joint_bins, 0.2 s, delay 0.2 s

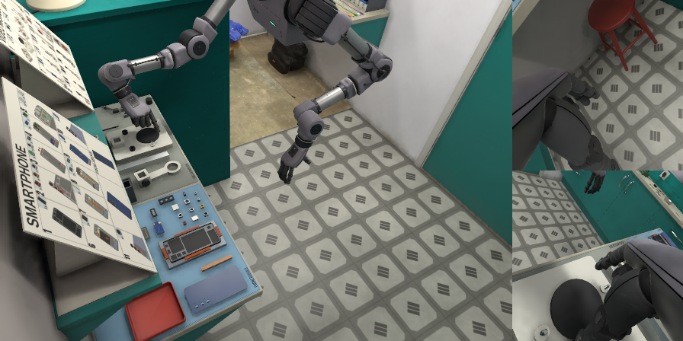R joints 44 -12 49 27 -105 -106, 547 -76 925, 0 0 -100, -49 87 0, 71, tips 15 -12 123, 26 104 125, 5 44 74, -11 40 66, -27 38 59. L joints -57 7 126 0 -51 0, 82 305 826, -33 10 -94, -94 7 34, 96, tips 15 12 123, 26 -105 124, 5 -106 125, -16 -106 122, -40 -102 103. Torso joints 570. Base. Camera 728 1058 1857, -36 -58 -73, -88 48 5

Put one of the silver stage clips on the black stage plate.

118 139 144 139 135 147 130 128 132 128 128 123 126 128 128 128 128 128 128 128 128 128 128 128 128 128 128 128 255 128 128 128 128 128 128 128 128 128 128 128 128 128 128 128 128 128 128 128
